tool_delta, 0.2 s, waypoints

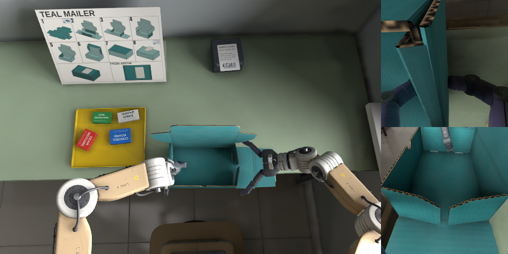R 161 1060 186, -90 44 0, -1 -1 100, 126, tips 0 -96 130, 0 95 133. L -76 1097 203, 6 94 34, -100 6 2, 4, tips 0 10 129, 0 -11 129. Base. Camera 1930, 0 96 30, 100 0 0

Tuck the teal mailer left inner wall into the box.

R498492462497496492500t500500500i500501499 L500499500500500500496t500483487i500522486 B500500500
